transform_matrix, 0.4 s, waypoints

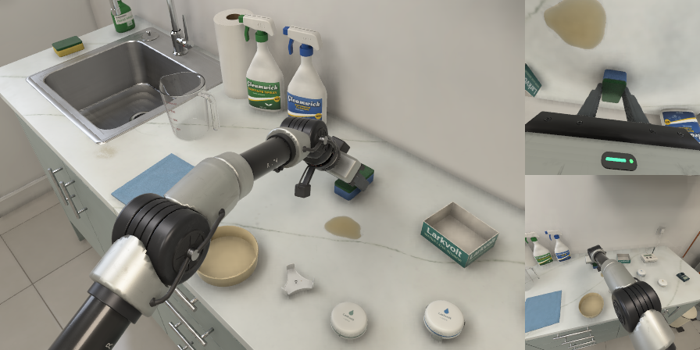R 856 165 26, 61 2 -80, -4 100 0, 46. Camera 203 -322 769, 47 58 -67, 74 -67 -7
matrix: -0.795 -0.038 0.605 0.856 -0.031 0.999 0.022 0.165 -0.606 -0.001 -0.796 0.026; gripper: 0.046

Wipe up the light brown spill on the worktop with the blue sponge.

matrix: -0.875 -0.048 0.481 0.772 -0.041 0.999 0.025 0.161 -0.482 0.002 -0.876 0.026; gripper: 0.044
